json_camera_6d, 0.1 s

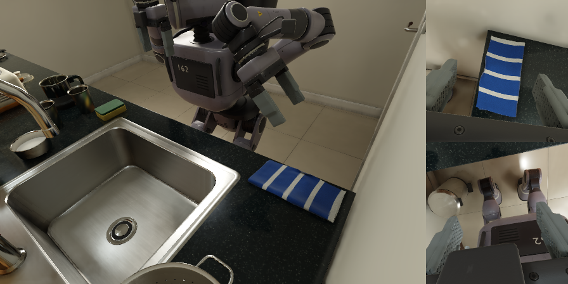R -172 -292 758, 9 77 64, -79 -33 51, 94. L 157 -72 509, 58 80 12, -59 52 -61, 94. Camera 1378, -9 -77 -64
{"right": {"position": [-0.172, -0.292, 0.758], "rotation": [-0.604, 0.548, -0.579, -0.792, -0.332, 0.512], "gripper": 0.094}, "left": {"position": [0.157, -0.072, 0.509], "rotation": [0.554, -0.289, -0.781, -0.592, 0.522, -0.614], "gripper": 0.094}}

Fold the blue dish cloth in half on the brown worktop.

{"right": {"position": [-0.172, -0.292, 0.758], "rotation": [-0.604, 0.549, -0.578, -0.792, -0.332, 0.512], "gripper": 0.094}, "left": {"position": [0.153, -0.079, 0.505], "rotation": [0.540, -0.281, -0.794, -0.590, 0.546, -0.594], "gripper": 0.094}}
